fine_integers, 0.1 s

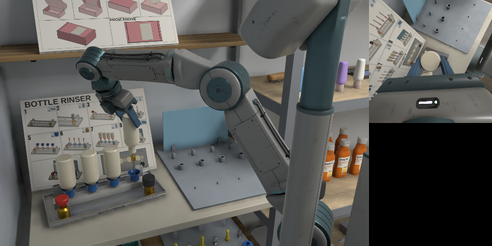R 511 307 242, 26 -43 -86, -87 -50 0, 47. Base. Camera -457 497 633, 87 -33 -38, -35 -94 0
51122,30695,24240,24310,-14027,6616,4671,0,0,0

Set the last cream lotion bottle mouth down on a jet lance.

51069,30641,23858,24310,-14020,6618,3674,-6,-2,3
